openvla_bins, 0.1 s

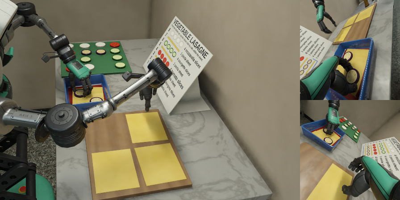R -18 8 1143, -6 82 57, -22 -57 79, 56, tips 15 11 124, 21 82 125, 4 82 125, -13 83 122, -28 84 109. L -303 -37 1325, -6 82 57, -87 -32 37, 45, tips 15 -16 124, 24 -76 126, 7 -76 126, -10 -43 56, -22 -42 51. Base. Camera 771, 6 -82 -57

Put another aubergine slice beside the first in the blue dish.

128 128 128 128 128 128 149 128 128 128 128 128 128 128 128 128 128 128 128 128 128 128 128 128 128 128 128 128 124 128 128 128 128 128 128 128 128 128 128 128 128 128 128 128 128 128 128
